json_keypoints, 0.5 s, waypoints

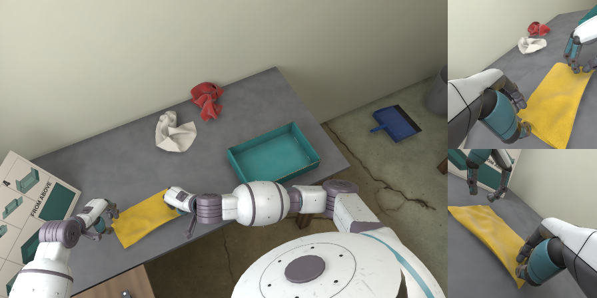R 660 71 763, 20 7 -98, 92 33 21, 4, tips 21 46 153, 30 70 155, 6 70 154. L 715 293 797, -10 -15 -98, -83 55 0, 30, tips 21 -33 153, 30 -83 154, 6 -83 154. Base. Camera 112 144 2007, 46 -24 -85, -51 -86 -4
{"right": {"points": [636.6, 62.5, 880.6, 648.8, 67.1, 760.7, 671.2, 75.3, 765.8], "thumb": [21.3, 45.5, 152.5], "index": [29.6, 70.3, 154.7], "middle": [5.8, 70.3, 154.3]}, "left": {"points": [727.0, 310.9, 915.5, 694.1, 306.5, 797.5, 735.6, 279.1, 797.5], "thumb": [21.0, -32.8, 153.0], "index": [29.9, -82.9, 154.1], "middle": [5.8, -82.8, 154.4]}, "base": [0.0, 0.0, 0.000]}

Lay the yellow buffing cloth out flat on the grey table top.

{"right": {"points": [636.6, 62.4, 877.0, 646.6, 66.2, 756.6, 673.3, 75.8, 762.6], "thumb": [22.4, 41.3, 154.3], "index": [29.6, 70.2, 154.3], "middle": [5.8, 70.6, 154.2]}, "left": {"points": [709.3, 318.5, 921.6, 679.3, 298.8, 804.2, 730.9, 296.5, 802.8], "thumb": [21.0, -31.2, 153.0], "index": [29.9, -83.9, 154.1], "middle": [5.8, -84.7, 154.5]}, "base": [0.0, -0.1, 0.000]}
